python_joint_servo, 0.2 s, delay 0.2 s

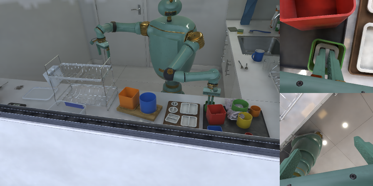R joints 91 72 -73 109 139 -129 83, 419 -386 261, 0 0 -100, 0 -100 0, 110. L joints 68 -8 113 135 6 -119 -65, 208 481 47, 28 14 -95, 43 -90 0, 7. Torso joints 376. Base. Camera 1330 998 994, -55 -60 -57, -70 71 -7
right.servo_j([1.583, 1.257, -1.268, 1.895, 2.429, -2.252, 1.449])
right.gripper.move(0.110)
left.servo_j([1.190, -0.143, 1.977, 2.364, 0.105, -2.085, -1.132])
left.gripper.move(0.007)
torso.move(0.376)
base.move(0.000, 0.000, 0.000)

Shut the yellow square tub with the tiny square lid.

right.servo_j([1.583, 1.256, -1.268, 1.895, 2.430, -2.253, 1.450])
left.servo_j([1.188, -0.143, 1.979, 2.361, 0.105, -2.083, -1.132])
left.gripper.move(0.022)
